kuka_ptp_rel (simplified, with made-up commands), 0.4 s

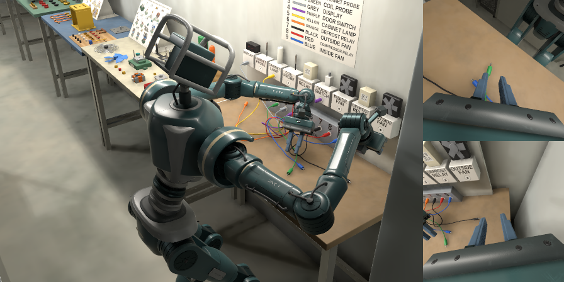R joints 98 88 -76 117 -94 67 19, 476 -380 248, 69 15 -71, 21 -98 0, 30. L joints 84 6 -89 58 -56 94 -98, 442 -49 80, -56 -31 -77, -49 87 0, 25. Torso joints 329. Base. Camera -543 -1132 1021, 43 73 -53, 85 -52 -4

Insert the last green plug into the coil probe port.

R: PTP_REL {A1 -0.03, A2 0.07, A3 -0.03, A4 -0.04, A5 0.05, A6 -0.09, A7 -0.10}
L: PTP_REL {A1 -2.31, A2 -4.08, A3 -1.19, A4 -7.07, A5 -1.75, A6 0.78, A7 -5.13}
